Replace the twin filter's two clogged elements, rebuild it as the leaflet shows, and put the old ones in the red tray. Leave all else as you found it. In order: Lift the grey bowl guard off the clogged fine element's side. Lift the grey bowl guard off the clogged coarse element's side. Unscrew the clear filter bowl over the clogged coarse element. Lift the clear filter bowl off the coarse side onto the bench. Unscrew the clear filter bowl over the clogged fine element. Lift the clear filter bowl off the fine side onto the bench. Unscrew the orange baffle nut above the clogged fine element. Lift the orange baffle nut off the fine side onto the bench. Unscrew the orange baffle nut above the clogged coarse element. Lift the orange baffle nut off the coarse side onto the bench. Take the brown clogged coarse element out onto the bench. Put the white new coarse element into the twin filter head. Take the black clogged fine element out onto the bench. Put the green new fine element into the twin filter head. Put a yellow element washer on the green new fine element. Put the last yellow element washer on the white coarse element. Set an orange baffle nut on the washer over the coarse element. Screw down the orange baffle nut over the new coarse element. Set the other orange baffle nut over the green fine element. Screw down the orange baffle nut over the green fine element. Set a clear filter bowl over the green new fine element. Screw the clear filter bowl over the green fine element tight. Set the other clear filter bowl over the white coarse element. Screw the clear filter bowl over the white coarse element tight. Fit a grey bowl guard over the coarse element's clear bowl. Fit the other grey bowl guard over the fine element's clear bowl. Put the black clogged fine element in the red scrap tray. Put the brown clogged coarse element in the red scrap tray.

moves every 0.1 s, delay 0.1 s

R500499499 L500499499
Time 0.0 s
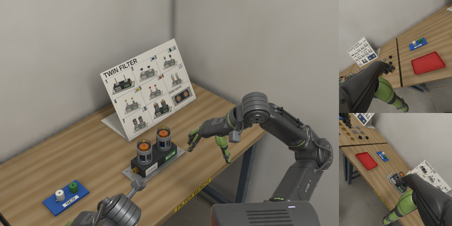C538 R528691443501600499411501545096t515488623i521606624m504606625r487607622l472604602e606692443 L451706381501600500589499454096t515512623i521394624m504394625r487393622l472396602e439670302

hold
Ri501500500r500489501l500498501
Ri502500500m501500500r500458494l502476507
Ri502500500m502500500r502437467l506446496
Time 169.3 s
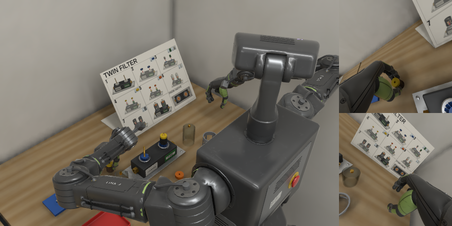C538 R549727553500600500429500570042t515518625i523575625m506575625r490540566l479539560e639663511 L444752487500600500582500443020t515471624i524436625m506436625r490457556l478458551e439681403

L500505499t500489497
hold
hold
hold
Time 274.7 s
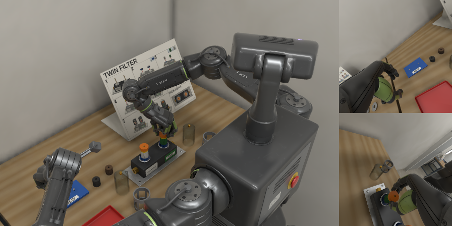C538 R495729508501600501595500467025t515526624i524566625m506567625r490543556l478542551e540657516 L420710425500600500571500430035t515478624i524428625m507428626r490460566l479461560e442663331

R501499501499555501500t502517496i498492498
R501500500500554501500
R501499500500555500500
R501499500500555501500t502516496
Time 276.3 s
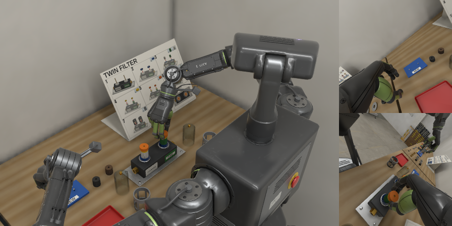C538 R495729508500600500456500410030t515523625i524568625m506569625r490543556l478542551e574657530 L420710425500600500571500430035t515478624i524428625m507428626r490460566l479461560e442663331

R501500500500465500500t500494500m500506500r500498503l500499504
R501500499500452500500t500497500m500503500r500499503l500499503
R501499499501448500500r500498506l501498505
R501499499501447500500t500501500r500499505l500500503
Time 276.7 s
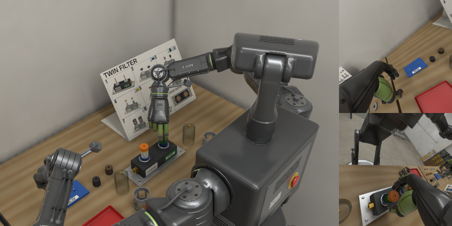C538 R495730508499600500526500404040t515519624i524574626m506574626r490541562l478540556e559660526 L420710425500600500571500430035t515478624i524428625m507428626r490460566l479461560e442663331

R501499499500446500500i499500500r500500504l500500503
R502499500500447499500r500500502l500500502
R502499500501447500500r500500502e469493481
R502499500501446500500
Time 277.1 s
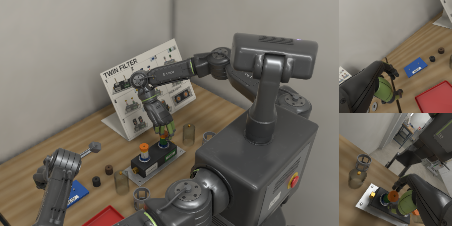C538 R495730508499600499581500442040t515519625i523574626m506574626r490541565l478540558e543660519 L419710425500600500571500430035t515478624i524428625m507428626r490460566l479461560e442663331

R502499500501446500500l501500501
R502499500501447500500r500500501
R502499501501448500500l501499501
R502499501501447500500
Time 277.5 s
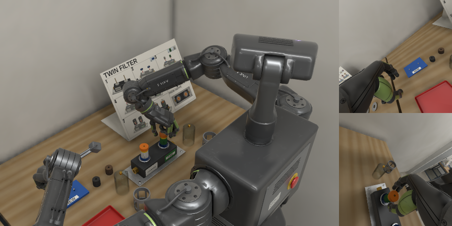C538 R495730508500600500596500527040t515520625i523574626m506574626r490541566l479539559e539655515 L420710425500600500571500430035t515478624i524428625m507428626r490460566l479461560e442663331

R501499500501447500500e503483500
R501499500501447500500
R501499500500447500500
R502499500500447500500
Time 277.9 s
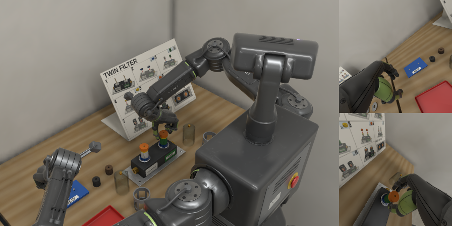C538 R495730508500600500549500587040t515520625i523574626m506574626r490540566l479539560e542648517 L420710425500600500571500430035t515478624i524428625m507428626r490460566l479461560e442663331

R502498500500448500500
R502499500500448500500e527482511
R501499500500447501500
R501499499500447501500e541495517
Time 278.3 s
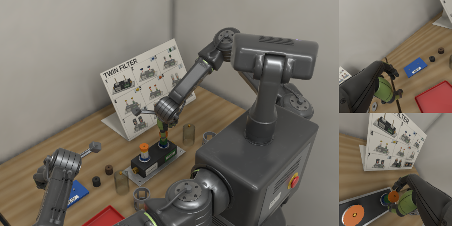C538 R495730508500600500472500596040t515520625i523574626m506574626r490540566l479539560e554641521 L420710425500600500571500430035t515478624i524428625m507428626r490460566l479461560e442663331

R502499500500447500500e549507520
R502499501500448500500e555515520
R502499502500447501500
R501499501500449501500
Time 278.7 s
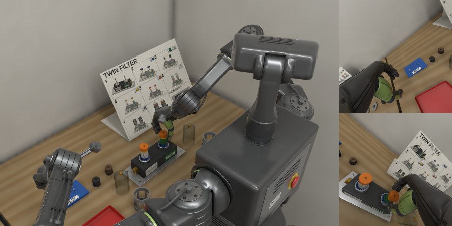C538 R495730508501600500418501557040t515520625i523574626m506574626r490540566l479539560e575645528 L420710425500600500571500430035t515478624i524428625m507428626r490460566l479461560e442663331

R501499500500452501500e522486499
R500499500499457501500
R499498502499471501500
R498497503500488501500
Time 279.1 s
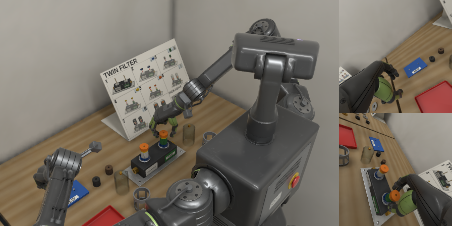C538 R496730508501600500400501499040t515520625i523574626m506574626r490540566l479539560e579636526 L420710425500600500571500430035t515478624i524428625m507428626r490460566l479461560e442663331

hold
hold
Rt500503500i500497500m500497500
Rt500505500i500494500m500494500
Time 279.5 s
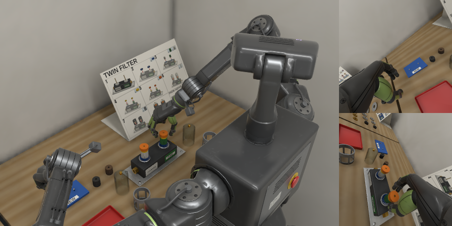C538 R495730508500600500400500497038t515520625i523573626m506573626r490540566l479539560e578635526 L420710425500600500571500430035t515478624i524428625m507428626r490460566l479461560e442663331

Rt500505500
Rt500505500i500494500m500494500
Rt500505500
Rt500505499i500497499m500497499
Rt501513496i499494498m500494497r500500497l500500498
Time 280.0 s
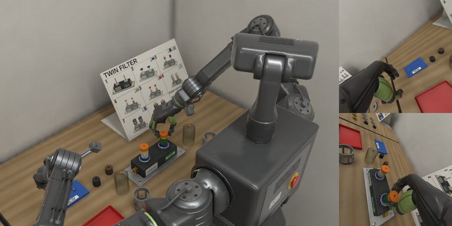C538 R495730509501600500400501498027t515525625i524567625m506567626r490540566l479539560e578635526 L420710425500600500571500430035t515478624i524428625m507428626r490460566l479461560e442663331

Rt502519494i499492497m499492496
Ri499491498r500500497l501500497
R502499499500512500500t501520494i499491497m500491496r500500497
R501499499500529500500m500491497r500500497l501501497e510529510
R501499500500542501500t503519494r500500497
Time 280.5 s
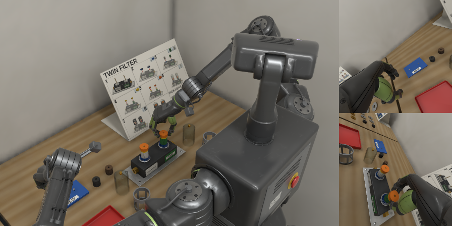C538 R495730508501600500401501510025t514527624i524567625m506567625r490540562l479539556e581641528 L420710425500600500571500430035t515478624i524428625m507428626r490460566l479461560e442663331

R501499501500549501500r500500497l500500498
R501498501500553500500i498490498l500500498e465511497
R500498501500554500500r500501497l500500498
R500499501500554500500
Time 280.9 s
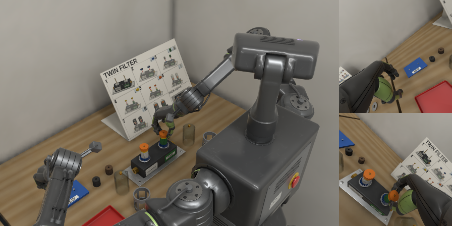C538 R495730508500600499432501573025t515526624i524567625m506566625r490540559l479540553e569648528 L420710425500600500571500430035t515478624i524428625m507428626r490460566l479461560e442663331

R501499501500554500500
R501499501500554499500t502521494i499492497m500493497r499501499l500501499e455508484
R501499501500554499500
R501499501500554499500e465508483
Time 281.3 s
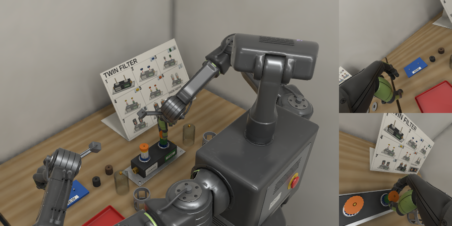C538 R495730508500600500514500599025t514526624i523566625m506566625r490542557l479541552e551652522 L419710425500600500571500430035t515478624i524428625m507428626r490460566l479461560e442663331

R502499501500554499500i499492498r500501499l500501499e469500482
R502499501500555500500e472497482
R502499501500554500500e477497484
R502499501499555500500e485501489
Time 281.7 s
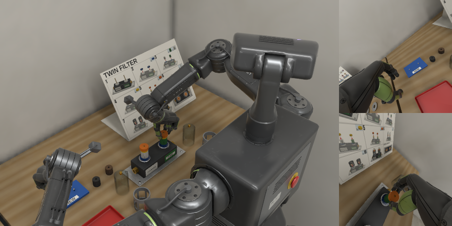C538 R495730508500600500575500566025t514526624i524566625m506566625r490542556l478542551e540652516 L419710425500600500571500430035t515478624i524428625m507428626r490460566l479461560e442663331

R502498501499554500500
R502499501499554500500
R502499501499555500500
R502499500500554501500t505520494m500492497r500501500
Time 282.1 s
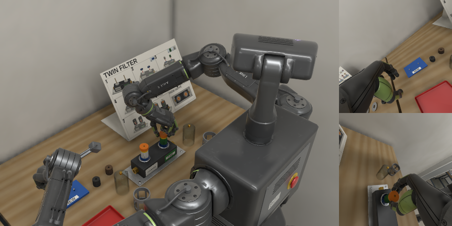C538 R495730508501600500600500493025t513526624i524566625m506566625r490542556l478542551e539657515 L420710425500600500571500430035t515478624i524428625m507428626r490460566l479461560e442663331

R502499500500554501500
R502499500499555501500
R502499500499555501500
R502499500499555501500
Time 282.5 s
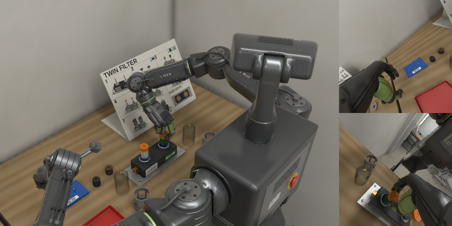C538 R495730508501600501565500424025t514526624i524566625m506566625r490543556l478542551e548660522 L420710425500600500571500430035t515478624i524428625m507428626r490460566l479461560e442663331

R501498500499555501500
R501498500500555501500
R501498500500555501500
R500498500499549501500t509520495m499491497
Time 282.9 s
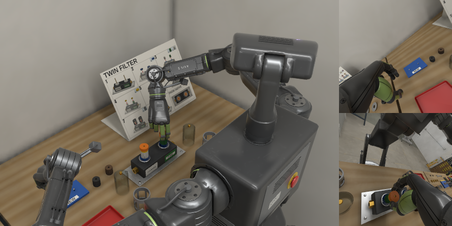C538 R495730508501600501483501402025t510527623i524565625m507567625r490543556l478542551e567659529 L420710425500600500571500430035t515478624i524428625m507428626r490460566l479461560e442663331

R500498500499530502500
Rt512520495
Rt513519495
Rt513517495i498493498m500491497
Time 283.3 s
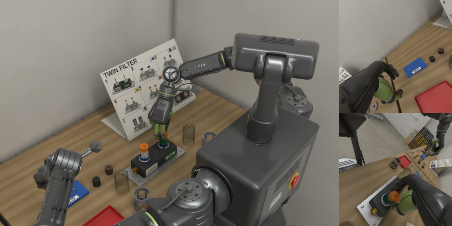C538 R495730508500600500458500409024t510527624i524565625m506567625r490543556l478542551e573658530 L420710425500600500571500430035t515478624i524428625m507428626r490460566l479461560e442663331

Rt509512497i498495498m500494498
R500498500500499500500t501503500i499499500m500499500
R501498500500496500500t499499500i500501500m500502500
R501499499500490500500t499497500i500502500m500504500
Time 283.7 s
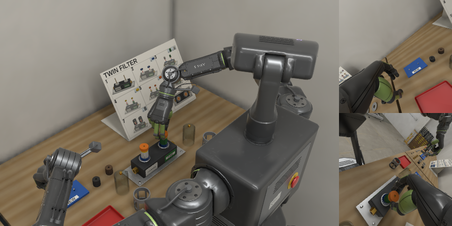C538 R495730508500600500461500408027t510525624i524567625m506568625r490543556l478542551e573658530 L420710425500600500571500430035t515478624i524428625m507428626r490460566l479461560e442663331

R501499500500481501500t500494500i500506500m500507500r500499501l500500501
R501499500500467500500t503493500i500507500r500498503l500499503
R502500500501455500500t504495500r500497505l501497504e458503488
R501500499501450500500t504498500r500499506l500499504
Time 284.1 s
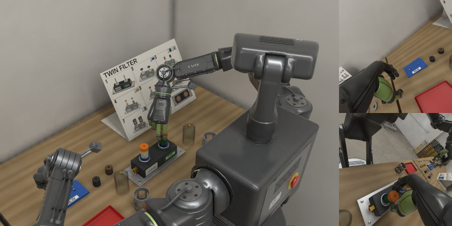C538 R495730508500600500505500400041t512518624i524574625m506575625r490541559l478540553e561660527 L420710425500600500571500430035t515478624i524428625m507428626r490460566l479461560e442663331

R501499499500449500500t502500500l500499502
R502499499500449499500r500500502l500500502
R502499500501448500500t501501500r500500502
R502499500501448500500r500500502l501500502
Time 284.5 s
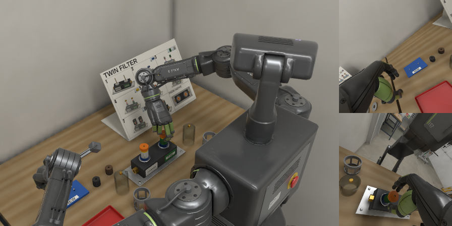C538 R495730508499600500573500431042t514518624i524575625m506575625r490541563l478539556e546660520 L419710425500600500571500430035t515478624i524428625m507428626r490460566l479461560e442663331

R502499500501449500500r500500502
R502499500501449499500r500500502l500500502e483488487
R502499500501449500500l500500502
R502499500501449500500
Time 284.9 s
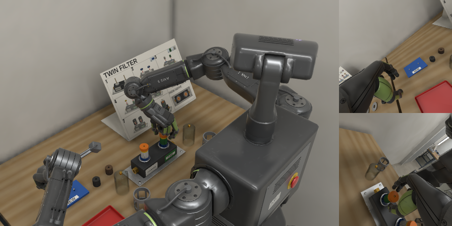C538 R495730508500600500600500500041t515519624i524575625m506575625r490541566l478539559e539656515 L420710425500600500571500430035t515478624i524428625m507428626r490460566l479461560e442663331

R502500500501449500500
R501499500500449500500
R501499500500450500500
R501499500500450500500
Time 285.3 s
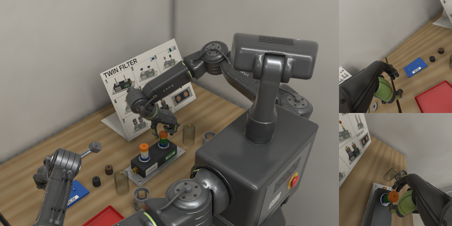C538 R495730508500600500573500568041t515519624i524575625m506575625r490541566l479539559e541650516 L420710425500600500571500430035t515478624i524428625m507428626r490460566l479461560e442663331

R502499500501449500500
R502499500501449500500e519483508
R502499500500449500500
R502499500500450500500
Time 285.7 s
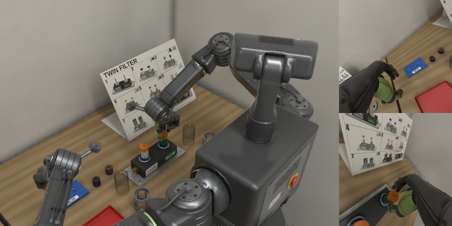C538 R495730508500600500505500600041t515519624i524575625m506575625r490541566l479539559e550643520 L420710425500600500571500430035t515478624i524428625m507428626r490460566l479461560e442663331

R502498500500456501500
R501499500500475501500
R501499500
hold
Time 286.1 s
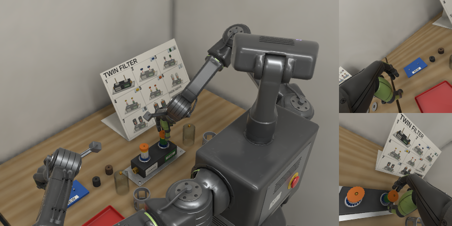C538 R496730508500600500465500594041t515519624i524575625m506575625r490541566l479539559e558641523 L420709425500600500571500430035t515478624i524428625m507428626r490460566l479461560e442663331

hold
R501493500t500491500i499509500m500509500
R503486501500499500500t500482500i499518500m500518500
R510484507500493500500
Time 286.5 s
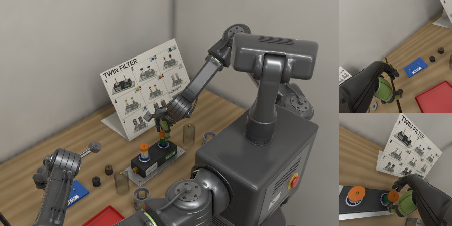C538 R495728508500600500465500594051t515514624i524580625m506580625r490541566l479539559e559640523 L419710425500600500571500430035t515478624i524428625m507428626r490460566l479461560e442663331

R518486513500487500500e538495510
R524493518500484500500e551508515
R528500520500483500500e560521516
R529504522500483500500e563528512
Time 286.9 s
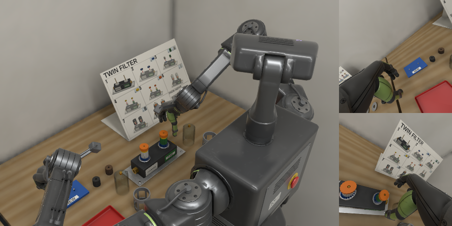C538 R503724514500600500448500585077t515501624i523593625m506593625r490541566l479539559e580642528 L420710425500600500571500430035t515478624i524428625m507428626r490460566l479461560e442663331

R528505522500483500500e561525505
R527505521500483500500e559522499
R527507519500483500500e555519494
R523510517500484501500e545516492
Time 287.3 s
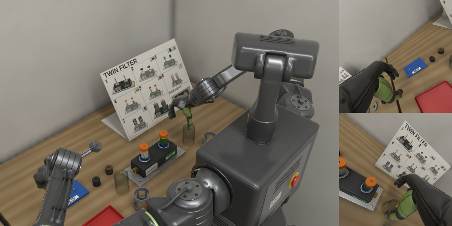C538 R516727524500600500426500567077t515501624i523593625m506593625r490541566l479539559e605652528 L420710425500600500571500430035t515478624i524428625m507428626r490460566l479461560e442663331

R518512513500487501500e531516492
R510508508501492500500
hold
R500498500
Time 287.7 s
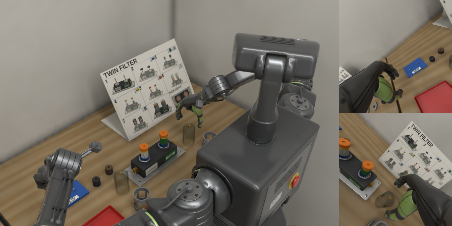C538 R520731528500600500418500557077t515501624i523593625m506593625r490541566l479539559e613656526 L420709426500600500571500430035t515478624i524428625m507428626r490460566l479461560e442663331

hold
hold
hold
R501499499
hold
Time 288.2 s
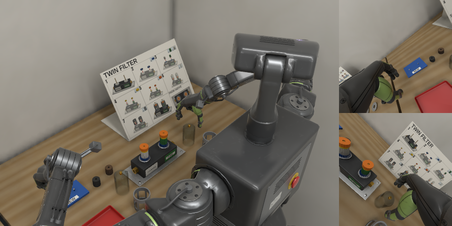C538 R520730528500600500418500557077t515501624i523593625m506593625r490541566l479539559e613656526 L420710426500600500571500430035t515478624i524428625m507428626r490460566l479461560e442663331

R501500499
hold
R501499499
hold
R501503499t500514500i500488500m500488500
R501511500
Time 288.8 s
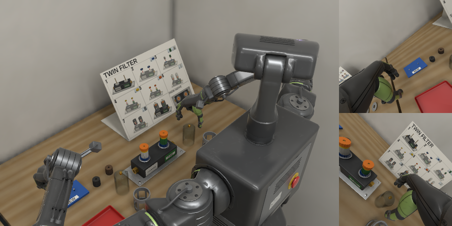C538 R521731528500600500418500557071t515504624i523590625m506590625r490541566l479539559e613657526 L420710425500600500571500430035t515478624i524428625m507428626r490460566l479461560e442663331

R501517500t500513500i500488500m500488500
R500519500t500510500i500489500m500489500
R501517500t500503500i500498500m500498499r500500499
R501511500t500497500i500497500m500496500r500499500
